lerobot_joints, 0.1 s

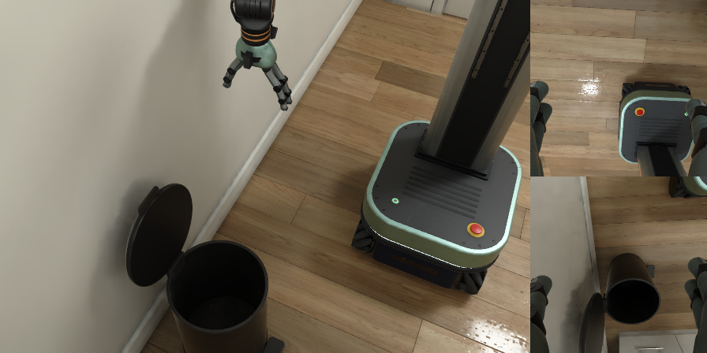R joints -26 70 107 64 -71 -73, 340 -479 700, 0 0 -100, 0 100 0, 126, tips 0 -75 146, 12 74 147, -12 74 147. L joints 5 0 107 0 -112 90, 432 237 699, 0 0 -100, 0 -100 0, 126, tips 0 75 145, 12 -74 147, -12 -74 147. Torso joints 611. Camera 1125 -90 1499, -56 -26 -78, -43 90 1
{"right_j1.pos": -25.6, "right_j2.pos": 70.2, "right_j3.pos": 107.1, "right_j4.pos": 63.8, "right_j5.pos": -71.2, "right_j6.pos": -73.0, "right_grip.pos": 100, "right_thumb_x.pos": 0.0, "right_thumb_y.pos": -74.9, "right_thumb_z.pos": 145.6, "right_index_x.pos": 11.5, "right_index_y.pos": 73.6, "right_index_z.pos": 146.7, "right_middle_x.pos": -11.5, "right_middle_y.pos": 73.6, "right_middle_z.pos": 146.7, "left_j1.pos": 5.0, "left_j2.pos": 0.0, "left_j3.pos": 107.1, "left_j4.pos": -0.1, "left_j5.pos": -112.1, "left_j6.pos": 90.0, "left_grip.pos": 100, "left_thumb_x.pos": 0.0, "left_thumb_y.pos": 75.2, "left_thumb_z.pos": 145.4, "left_index_x.pos": 11.5, "left_index_y.pos": -74.1, "left_index_z.pos": 146.5, "left_middle_x.pos": -11.5, "left_middle_y.pos": -74.1, "left_middle_z.pos": 146.5, "t1.pos": 610.8}

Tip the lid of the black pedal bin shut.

{"right_j1.pos": -26.2, "right_j2.pos": 71.8, "right_j3.pos": 107.6, "right_j4.pos": 64.9, "right_j5.pos": -70.4, "right_j6.pos": -72.3, "right_grip.pos": 100, "right_thumb_x.pos": 0.0, "right_thumb_y.pos": -74.9, "right_thumb_z.pos": 145.6, "right_index_x.pos": 11.5, "right_index_y.pos": 73.6, "right_index_z.pos": 146.8, "right_middle_x.pos": -11.5, "right_middle_y.pos": 73.6, "right_middle_z.pos": 146.8, "left_j1.pos": 5.2, "left_j2.pos": -0.1, "left_j3.pos": 107.7, "left_j4.pos": -0.1, "left_j5.pos": -112.9, "left_j6.pos": 89.9, "left_grip.pos": 100, "left_thumb_x.pos": 0.0, "left_thumb_y.pos": 75.2, "left_thumb_z.pos": 145.4, "left_index_x.pos": 11.5, "left_index_y.pos": -74.1, "left_index_z.pos": 146.5, "left_middle_x.pos": -11.5, "left_middle_y.pos": -74.1, "left_middle_z.pos": 146.5, "t1.pos": 585.4}
